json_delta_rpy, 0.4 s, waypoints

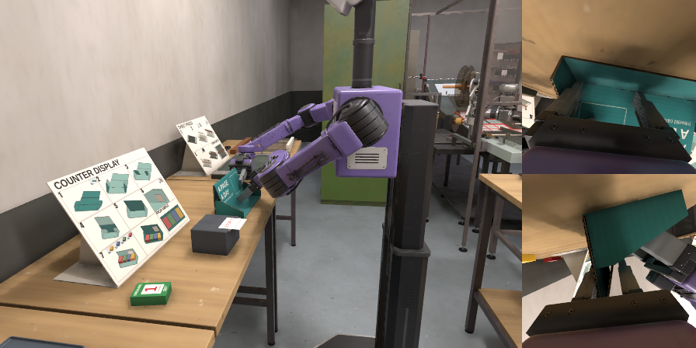R 515 -195 959, 5 93 -38, -100 6 2, 34. L 476 -170 907, 72 -6 -69, 8 100 0, 90. Base. Camera 178 1159 1374, 16 -95 -27, -99 -16 -3

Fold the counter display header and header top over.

{"right": {"position": {"x": -2.0, "y": 1.7, "z": 0.5}, "rotation": {"roll": 0.0, "pitch": 0.1, "yaw": 0.2}, "grip": 0.35}, "left": {"position": {"x": 1.0, "y": 0.1, "z": -0.6}, "rotation": {"roll": 0.0, "pitch": -0.2, "yaw": 0.6}}, "base": {"forward": -0.7, "left": 0.0, "turn_left": 0.0}}
